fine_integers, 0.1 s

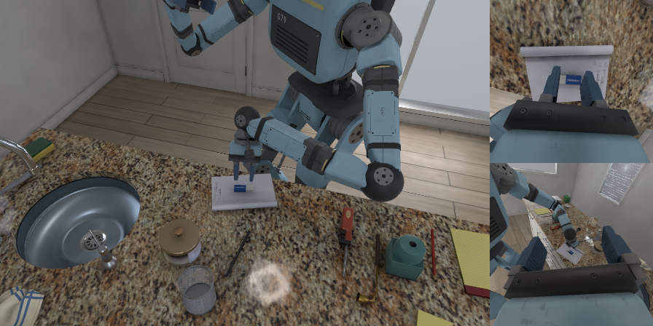R 447 -61 483, -15 99 -7, 91 17 38, 94. L 483 303 94, 26 38 -89, 83 -56 0, 36. Camera 820 933 834, -34 -64 -69, -88 47 0
44748,-6085,48303,-8980,-15961,-13435,9400,48345,30252,9428,-25233,-13428,-6143,3585

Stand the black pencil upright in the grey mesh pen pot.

44739,-6059,48292,-8984,-15964,-13430,9400,49967,34669,8731,-26070,-11993,-6461,3585
